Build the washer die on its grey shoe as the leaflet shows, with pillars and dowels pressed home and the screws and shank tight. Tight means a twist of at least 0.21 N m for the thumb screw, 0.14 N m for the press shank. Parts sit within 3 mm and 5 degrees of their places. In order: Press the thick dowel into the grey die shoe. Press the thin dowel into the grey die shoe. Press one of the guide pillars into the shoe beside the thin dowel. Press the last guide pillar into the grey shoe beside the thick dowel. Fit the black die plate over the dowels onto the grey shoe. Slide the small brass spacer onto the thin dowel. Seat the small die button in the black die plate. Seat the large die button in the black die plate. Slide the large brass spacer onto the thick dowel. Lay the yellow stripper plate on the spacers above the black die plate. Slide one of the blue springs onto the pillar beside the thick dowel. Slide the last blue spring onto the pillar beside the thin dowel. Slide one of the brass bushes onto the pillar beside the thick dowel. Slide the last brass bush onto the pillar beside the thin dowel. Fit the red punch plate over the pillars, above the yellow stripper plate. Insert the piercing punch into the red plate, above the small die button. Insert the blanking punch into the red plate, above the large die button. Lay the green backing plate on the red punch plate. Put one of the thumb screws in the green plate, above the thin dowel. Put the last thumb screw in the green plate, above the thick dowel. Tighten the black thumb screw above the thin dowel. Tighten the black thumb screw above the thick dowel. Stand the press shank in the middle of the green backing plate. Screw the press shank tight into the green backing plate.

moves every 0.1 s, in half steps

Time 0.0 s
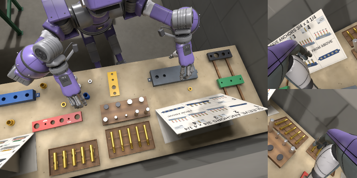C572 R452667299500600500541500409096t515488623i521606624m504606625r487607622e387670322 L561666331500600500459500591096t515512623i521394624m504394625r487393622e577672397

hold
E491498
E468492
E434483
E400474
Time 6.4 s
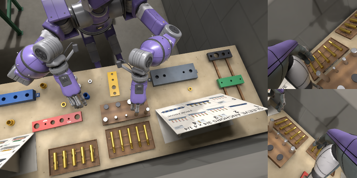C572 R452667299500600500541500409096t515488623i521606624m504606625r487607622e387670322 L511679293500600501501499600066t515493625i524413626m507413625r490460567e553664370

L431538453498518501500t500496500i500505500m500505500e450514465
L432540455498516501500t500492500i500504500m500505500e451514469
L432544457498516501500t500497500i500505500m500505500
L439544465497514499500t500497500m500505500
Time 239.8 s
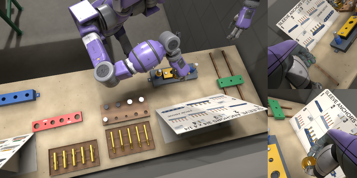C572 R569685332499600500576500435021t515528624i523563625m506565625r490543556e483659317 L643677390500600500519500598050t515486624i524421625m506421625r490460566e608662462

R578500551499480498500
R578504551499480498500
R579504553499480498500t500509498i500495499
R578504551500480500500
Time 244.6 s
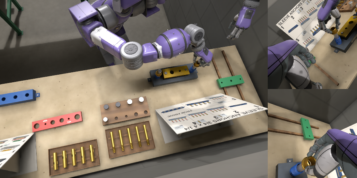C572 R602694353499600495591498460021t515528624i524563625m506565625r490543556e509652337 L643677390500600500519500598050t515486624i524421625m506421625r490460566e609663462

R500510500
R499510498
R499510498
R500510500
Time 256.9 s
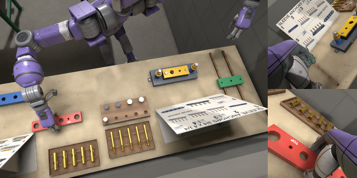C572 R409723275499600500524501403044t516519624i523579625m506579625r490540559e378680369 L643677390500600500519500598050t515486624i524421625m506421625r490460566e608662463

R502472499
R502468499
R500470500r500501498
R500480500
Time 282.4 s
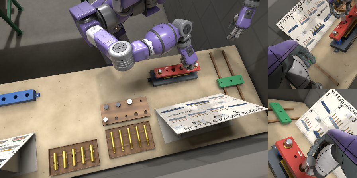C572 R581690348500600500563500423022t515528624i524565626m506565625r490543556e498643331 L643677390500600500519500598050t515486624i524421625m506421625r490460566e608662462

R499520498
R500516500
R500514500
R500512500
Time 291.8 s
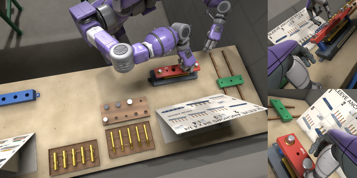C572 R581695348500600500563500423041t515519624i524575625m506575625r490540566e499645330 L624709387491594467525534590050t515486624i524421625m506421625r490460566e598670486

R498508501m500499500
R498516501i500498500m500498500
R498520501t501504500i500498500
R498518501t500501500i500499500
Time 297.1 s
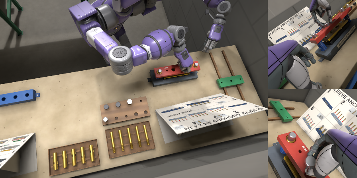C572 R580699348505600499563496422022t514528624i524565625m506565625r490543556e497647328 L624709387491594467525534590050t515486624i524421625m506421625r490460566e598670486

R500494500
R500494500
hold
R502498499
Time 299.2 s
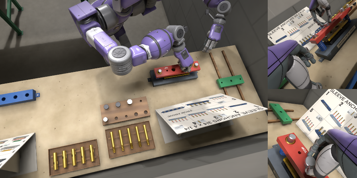C572 R581698348508600498563493423021t515528624i524565626m506565625r490543556e497647328 L624709387491594467525534590050t515486624i524421625m506421625r490460566e598670486

R500500500499500498500
R499498498499500498500
hold
R500500500
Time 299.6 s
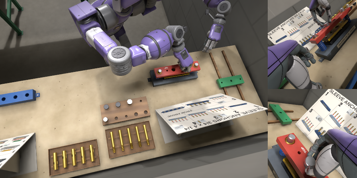C572 R580698348509600497563492423021t515528624i524565626m507565625r490543556e496647327 L624709387491594467525534590050t515486624i524421625m506421625r490460566e598670486

hold
hold
R502500499
hold
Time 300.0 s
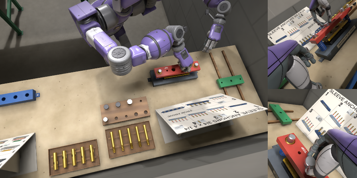C572 R581698348509600497563492423021t515528624i524564626m506565625r490543556e496647327 L624709387491594467525534590050t515486624i524421625m506421625r490460566e598670486

R502502499
R500504500
R500506500
Rt503515496
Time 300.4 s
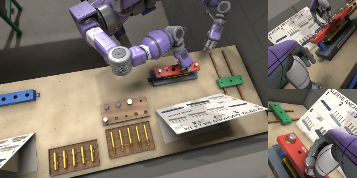C572 R580699348509600497563492423021t515528624i524564626m506565625r490543556e497647327 L624709387491594467525534590050t515486624i524421625m506421625r490460566e598670486

R502504499
R501504502
R501504502
hold
hold
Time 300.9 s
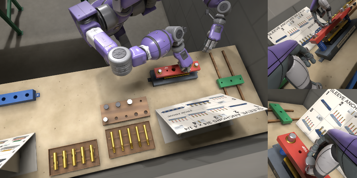C572 R581699348509600497563492423018t515530624i524563626m506564625r490543556e497647327 L624709387491594467525534590050t515486624i524421625m506421625r490460566e598670486

R496500500t501507498i499496499m500497499
R492500501t500499500i500499500m500499500
R494498500i500501500m500501500
R496498500t499497500i500502500m500502500r500500501
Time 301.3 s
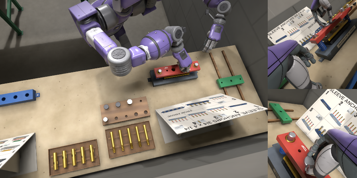C572 R580699348509600497563492423019t516530624i524564626m507564625r490543556e496647327 L624709387491594467525534590050t515486624i524421625m506421625r490460566e598670486

Rt500496500i500504500m500503500
Rt500496500i500504500m500504500
Rt500492501i500509500m500508500r500498504
Rt500492501m500508500r500498506
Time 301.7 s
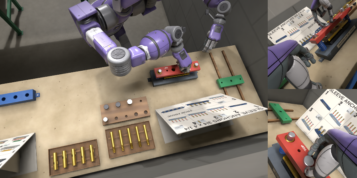C572 R579699348509600497563492423028t515526624i524568626m507568625r490543557e496647327 L624709387491594467525534590050t515486624i524421625m506421625r490460566e598670486

Rr500498506
Rr500499505
Rt499498500
R500496500t499497499i500501499m500501500r500500502
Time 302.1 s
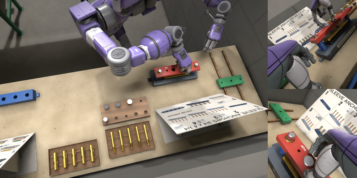C572 R579699348509600497563492423041t515519625i524575626m507575625r490540565e496647327 L624709387491594467525534590050t515486624i524421625m506421625r490460566e598670486

R498484501
R494470496t500497500i500502500m500502500
R487462490t500499500
R474462478501502502500
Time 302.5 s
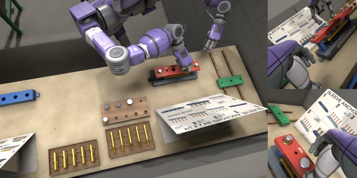C572 R579695348509600497563492423046t515516624i524577625m507577625r490540565e494645327 L624709387491594467525534590050t515486624i524421625m506421625r490460566e598670486

R452470461502504506500
R434478446503506507500e433482472
R423478440503506507500
R418480439501508508500
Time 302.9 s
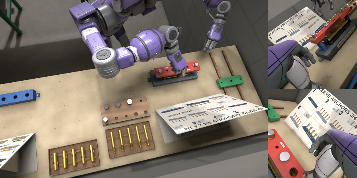C572 R566689338505600499560496420046t515516624i524577626m507577625r490540565e481641321 L624709387491594467525534590050t515486624i524421625m506421625r490460566e598670486

R417482440501508508500
R416490438501506508500
R415498443502506506500
R414508445502506506500
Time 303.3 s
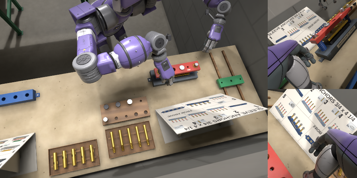C572 R550686327501600499557499418046t515516624i524577626m507577625r490540565e464642316 L624709387491594467525534590050t515486624i524421625m506421625r490460566e598670486

R414518450501506504500
R411526449501506502500
R411530449501506502500e403526499
R413530448501506502500
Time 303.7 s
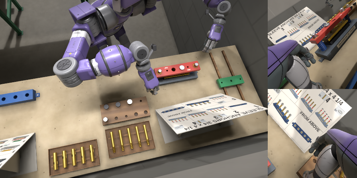C572 R532690316500600500553500415046t515516624i524577626m507577625r490540565e444648314 L624709387491594467525534590050t515486624i524421625m506421625r490460566e598670486

R413530448500506500500
R418532450500504500500
R424530453498504501500
R441528463499504503500
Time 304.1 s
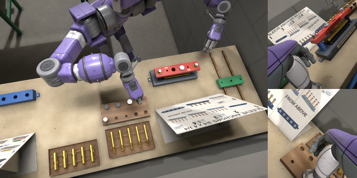C572 R513697305500600500550500414046t515516624i524577626m507577625r490540565e425655317 L624709387491594467526534590050t515486624i524421625m506421625r490460566e598670486

R458532474
R477540485500502500500
R491546493e486514503
R497546497 Le500502500
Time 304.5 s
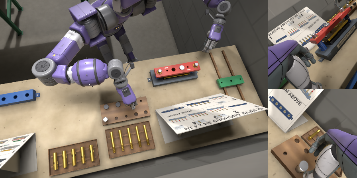C572 R507705301499600500549500413046t515516624i524577626m507577625r490540565e419660319 L624709387491594467525534590050t515486624i524421625m506421625r490460566e598670486

R500536500e500508500
R501528502
R502508499
hold
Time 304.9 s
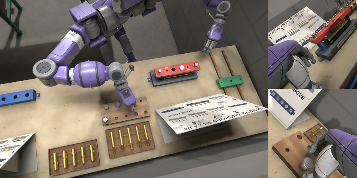C572 R507710301500600500549500413046t515516624i524577626m507577625r490540565e419662319 L624709387491594467525534591050t515486624i524421625m506421625r490460566e598671486

hold
hold
R499504503t500502500i500499500m500499500
R499510503t501506500i499497500m500497500r500500499
R501512502t500501500i500499500m500499500r500500501
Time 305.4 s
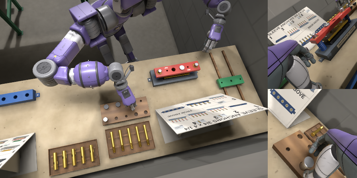C572 R507712301499600500549500413043t515518624i524576626m507576625r490540565e419662319 L624709387491594467525534590050t515486624i524421625m506421625r490460566e598671486

R502510499t500505500i500497500m500497500r500501500
R503506501t500500501i500498500m500498500r500500501
Rt500504500i500497500m500498500r500500499
Rt500499500i500499500r500500501
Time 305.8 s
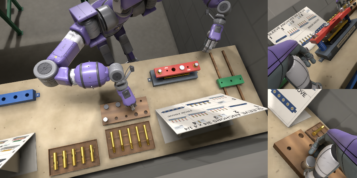C572 R507713301499600500549500413036t515522625i524573626m507573625r490540565e419662319 L624709387491594467525534590050t515486624i524421625m506421625r490460566e598671486

Ri500501500
Rt500502500i500497500m500497500
Rt500509500i500491500m500492500
Rt500512500i500488500m500488500
Rt500503500i500497500m500497500
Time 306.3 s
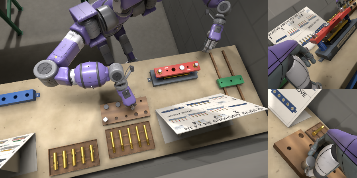C572 R507713301500600500549500413024t515527625i524566626m507566626r490540567e419662319 L624709387491594467525534590050t515486624i524421625m506421625r490460566e598671486

Rt500503499i500499499m500500499r500500498
Rt501508497i499498498m499499498r500500497
Rt501510497i499496498m499496498r500500497
Rr500500497
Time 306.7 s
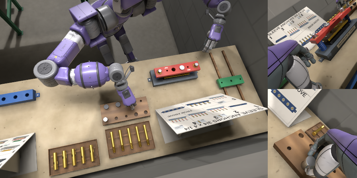C572 R507713301499600500549500413023t515529624i524567625m506567625r490541564e419662319 L624709387491594467525534590050t515486624i524421625m506421625r490460566e598671486

Rt501509498i499493499m500494499r500500497
Rr500500497
Rt500509498r500500497
Rt500507499i500496499m500496499
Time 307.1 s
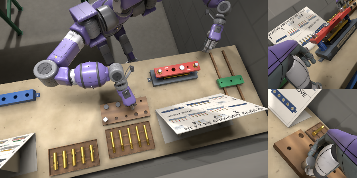C572 R507713301500600500549500413022t515528624i523566625m506566625r490541560e419662319 L624709387491594467525534590050t515486624i524421625m506421625r490460566e598671486

R500500500t500503499i500499499m500499499r500500501
Rt500500499i500501500m500501500
Rt500499500i500502500m500502500
Rt500498500i500502500m500502500
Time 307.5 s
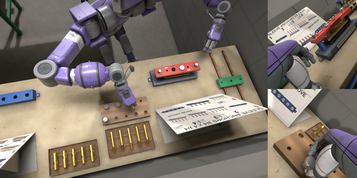C572 R507713301500600500549500413026t515527624i524567625m506568625r490541561e419662319 L624709387491594467525534590050t515486624i524421625m506421625r490460566e598671486

Ri500502500m500502500
hold
Rt500499500m500501500r500500502
Rt500499500i500501500r500500504
R500504500
R502506499t500499500r500500503
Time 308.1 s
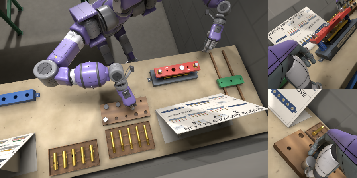C572 R507713301500600500549500413029t515525624i524570625m506569625r490541564e419663319 L624709387491594467525534590050t515486624i524421625m506421625r490460566e598671486

hold
hold
hold
Rt500504500i500495500m500494500
Rt500510500i500490500m500490500
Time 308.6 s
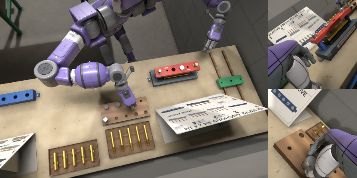C572 R508714301500600500549500413025t515526624i524567625m506566626r490541566e420663318 L624709387491594467525534590050t515486624i524421625m506421625r490460566e598671486

Rt500503500i500498500m500499500
Rt501506498i499499499m500498498r500500498
Rt501510497i499498498m500496497r500500497
Rt501506498i499499499m500497498r500500497
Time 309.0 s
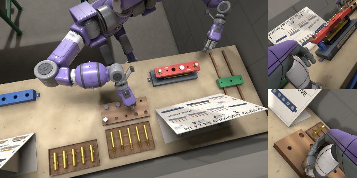C572 R508714301499600500549500413023t515528624i524566625m506566625r490541564e420663318 L624709387491594467525534590050t515486624i524421625m506421625r490460566e598671486

Rt500506499i500497500m500496499r500500497
Rr500500497
Rr500500497
hold
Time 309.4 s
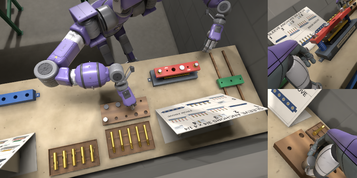C572 R508714301500600500549500413023t515528624i524566626m506566625r490541560e420663318 L624709387491594467525534590050t515486624i524421625m506421625r490460566e598671486

Ri499497499r500501497
R500494500
R500484500
R500474500r500501499
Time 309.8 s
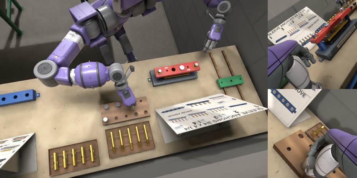C572 R508712301500600500549500413023t515528624i524565625m506566625r490542557e419662319 L624709387491594467525534590050t515486624i524421625m506421625r490460566e598671486

R500472500
R500466500
R500458500t500509498m500495498r500501499
R503448503t500510498i499496499
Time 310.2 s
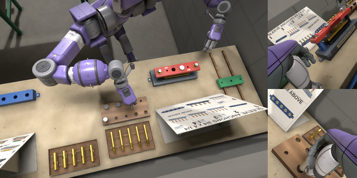C572 R508705301500600500549500413022t515528624i524566625m506566625r490543556e419660319 L624709387491594467525534590050t515486624i524421625m506421625r490460566e598671486

R508440505m500494498
R527440515500498500500
R552448529501496502500e557458486
R574456542501496502500t501510497e577452483
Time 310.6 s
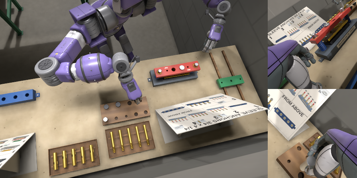C572 R515693305499600500550500414022t515528624i523566625m506566625r490543556e426654317 L624709387491594467525534591050t515486624i524421625m506421625r490460566e598671486

R583458547500496500500e587452486
R583460549500494500500e589458491
R585458553500494500500e591458497
R583462554500494500500e592462505
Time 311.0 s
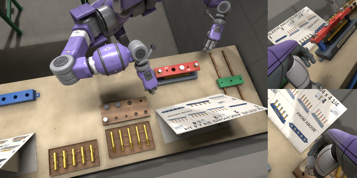C572 R532685316499600500553501415022t515529624i523566625m506566625r490543556e444645315 L624709387491594467525534591050t515486624i524421625m506421625r490460566e598671486

R582462552499494498500e590462510
R582468552499494498500e588468515
R579474553499494498500e585472519
R575488561500494500500e583480521
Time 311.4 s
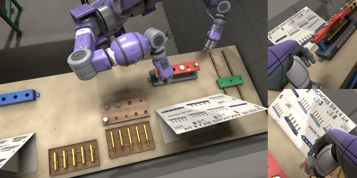C572 R549679327499600500557500418022t515529624i523566625m506566625r490543556e463638318 L624709387491594467526534591050t515486624i524421625m506421625r490460566e598671486

R571496562500494500500e580484523
R568508564500492500500e577492526
R567510562499492498500
R557514557499492498500
